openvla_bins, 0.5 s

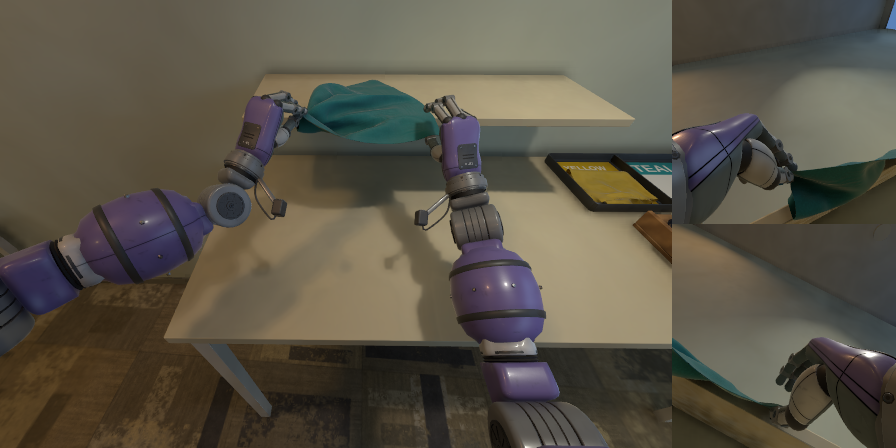R 182 -197 532, -17 -66 74, -1 -75 -67, 28, tips 15 25 124, 24 68 125, 6 68 125, -10 40 66. L -72 -208 518, 44 -52 74, -8 80 60, 0, tips 14 -42 124, 25 -49 125, 6 -48 125, -10 -43 55. Base. Head 0 46. Camera 1294, 0 -70 -72

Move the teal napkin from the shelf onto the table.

128 132 133 128 128 128 18 128 134 128 128 121 128 128 122 128 128 128 128 128 128 128 128 128 128 0 128 128 128 128 128 128 128 128 128 128 128 128 128 128 128 128 128
